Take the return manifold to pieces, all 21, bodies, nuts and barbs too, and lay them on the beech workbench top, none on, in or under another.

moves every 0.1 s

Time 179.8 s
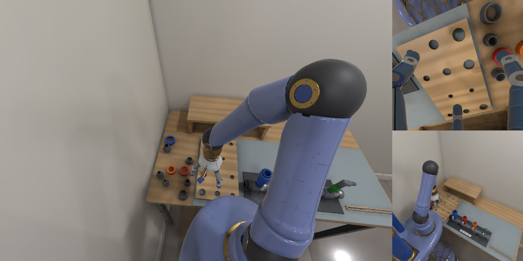C552 R516672327500600500444500583134t500425649i566538649m435537649e549541300

Rt500491498
hold
Rt500499500
R502499500t500504500i498499500m503498500
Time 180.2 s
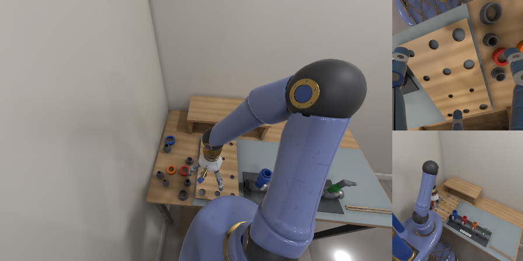C552 R516672327500600500444500583142t500416647i571540647m429541646e549541300

R510496501500498500500t500510500i493496500m508496500
R522492503501496500500t500512500i490495500m510494500
R535487504501494500500t500510499i491495499m510494499
R544484504500493500500t500508499i491495499m510494499
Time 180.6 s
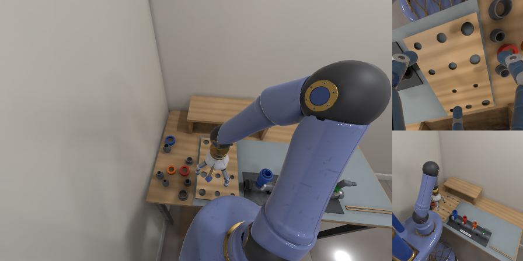C552 R524669328500600500440500580125t500429647i561535647m440535647e554538295

R548483503500492499500t500506500i491495500m510494500
R549483501500492499500t500506500i490494500m511493500e522493470
R550482498500491499500t500506500i489494500m512493500
R551482496500491499500t500507500i490494500m511494500
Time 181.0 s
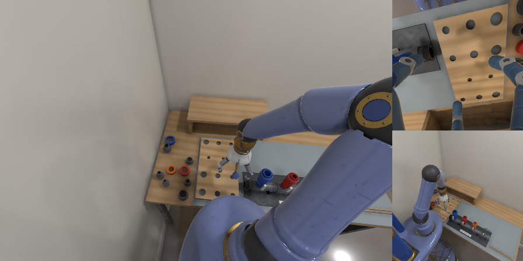C552 R544662329500600501430499572100t500437647i550529647m453527646e563535282

R550482493499491499500t500508500i490494500m511494498
R549483491499492499500t500509500i490494497m511494494
R548486488500492499500t500509500i490494494m510494491
R545492487500492499500t500509500i490494490m508495491
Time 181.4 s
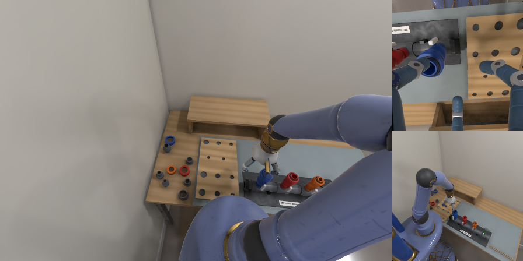C552 R565655325499600500422499563073t500447647i537521644m467519641e565533270

R533505490500494499500t500509499i494497493m504498494
R519516495499497499500t500512493i496498494m503498494
R507514498t500512490i496498495m502499497
R501505499500499499500t500511488
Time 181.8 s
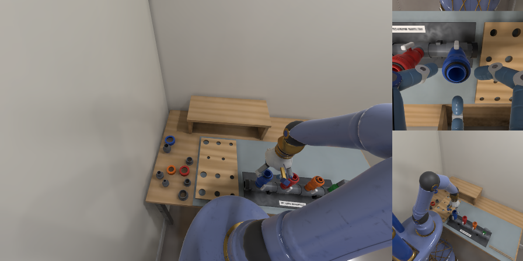C552 R574659322499600500419500558054t500462641i529517635m472516633e571535269

Rt500508496i496498498m504498499
Rt500508500i489493494m511494494
Rt500498503i500500499m499500500
Rt500499496
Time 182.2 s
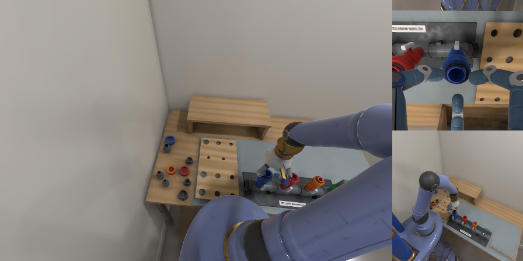C552 R574659322500600500418500558037t500470637i522512630m478512630e570534269

R500500500t500498496
Rt500500497i503502501m497502501
Rt500500499
hold
hold
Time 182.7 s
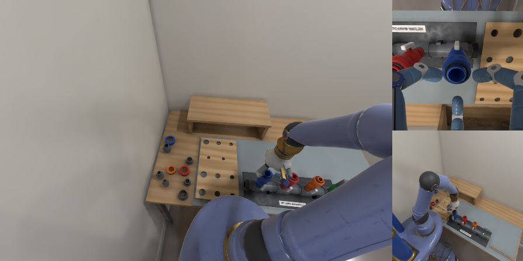C552 R574659322500600500418500558048t500468633i527516632m472516633e570534269

R500506500
R500512500
R501514500
R500512500
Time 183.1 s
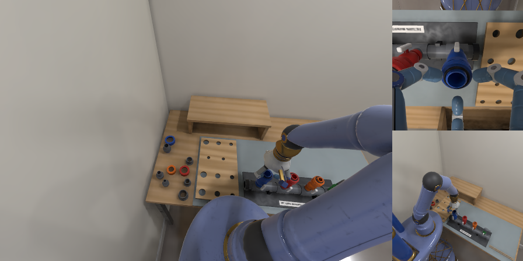C552 R574663322500600500418500558048t500468633i527516632m472516633e574536272

R500507499
hold
hold
Rt500502500i498499501m503499500
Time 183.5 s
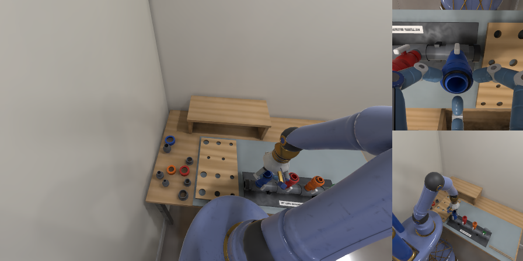C552 R574665322500600500418500558048t500468633i527516632m472516633e575537274

Rt500504500i496498501m504498500
Ri496498500m504497500
Ri495497500m504497500
Rt500506500i495497500m504497500
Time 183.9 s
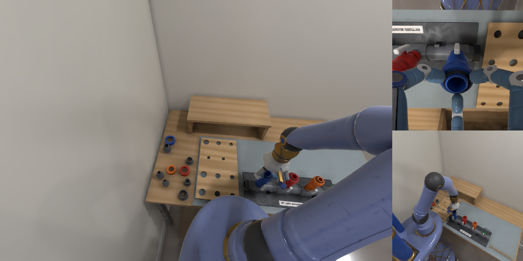C552 R574665322500600500418500558039t500472633i524514633m476513633e575537274

Rm504498500
Rt500501499i499499499m501500499
Rt500502498i496497497m504497497
Rt500503497i495497496m505497496
Rt500504498m505497498
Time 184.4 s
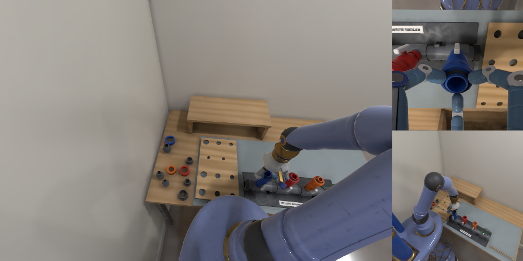C552 R574665322500600500418500558036t500473633i522513632m478513632e574537273

Ri495497498
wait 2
R500499500
hold
R500498500
R500497500
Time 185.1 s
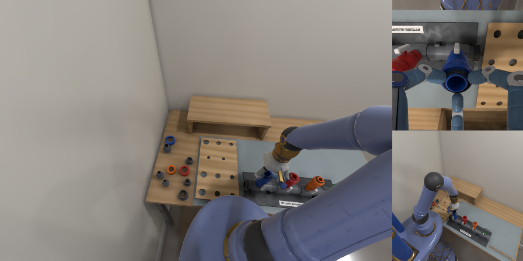C552 R574664322500600500418500558036t500473633i522512633m478513633e574537273

R500496500
R500494500
R500492500m506497497
R500491500t500505498i494497497m506496497
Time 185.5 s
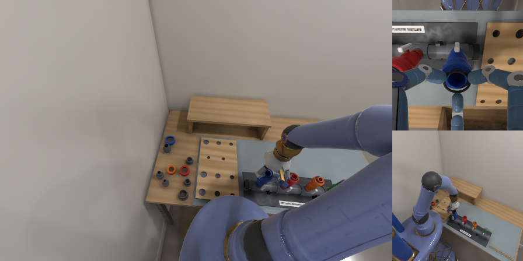C552 R574662322500600500418500558036t500473633i522512633m478513633e572535271

R500491500
R500494500
Ri493496496m507496496
hold
hold
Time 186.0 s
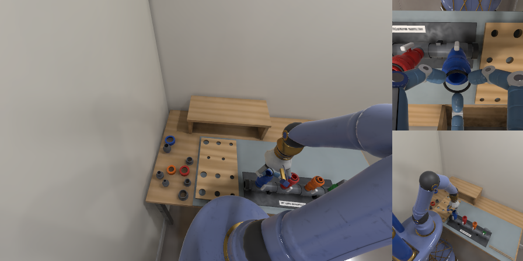C552 R574660322500600500418500558035t500473633i522513633m478513633e570534270

R494492502500501500500
R485486505500502500500e487495495
R469495509500504500500
R457510513500506501500
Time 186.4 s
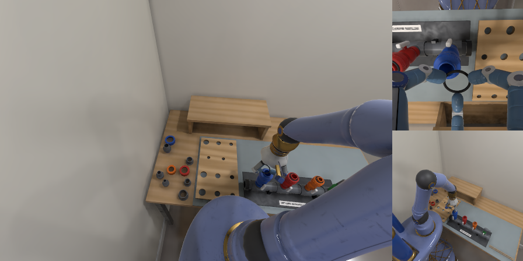C552 R570656323501600500420500559035t500473633i522512633m478513633e567533270

R450519514500506501500
R447522512500507501500
R447522508500507501500
R447522506500507501500
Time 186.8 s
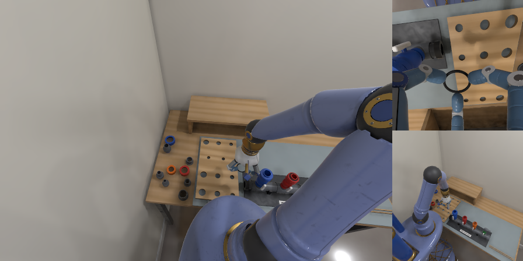C552 R547665329501600500427501568035t500473633i522512633m478513633e565537285

R447521504501507501500
R447521502501507501500
R447522499500507501500e471514535
R446522497500507501500e466515533
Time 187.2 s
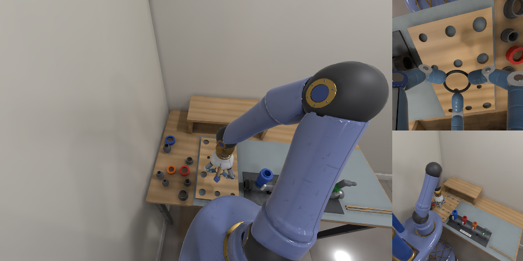C552 R525675330501600500434501575035t500473633i522512633m478513633e554542301

R446522494500507501500
R447521492500507501500t500505497i493497497m507495496
R448521489500507501500
R449521487501506501500
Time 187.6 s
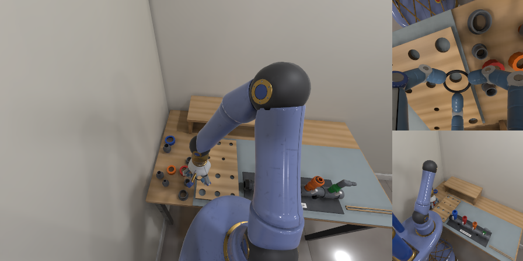C552 R503684327500600499442501581035t500473633i521512633m478513633e536548311

R449521485501506501500
R451521484500507500500
R452522482500507500500
R455525481500506501500e453522498
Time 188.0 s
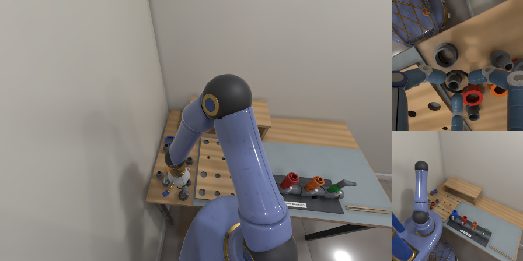C552 R482693320501600500450501587035t500473633i521512633m477513633e514556313

R466530484500504501500e458525498
R477534489500503501500e461527498
R488530494e470523498
R496522498e480516498
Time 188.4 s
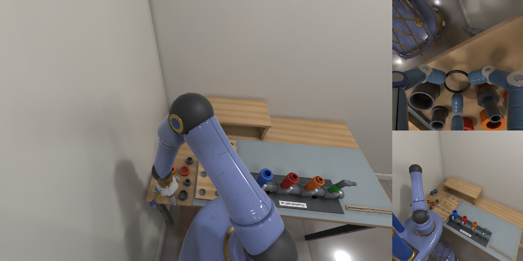C552 R472706315501600499454501589035t500473633i521512633m477513633e499567312

R501512499e489509498
R501504500e496502498
Re498501499
hold
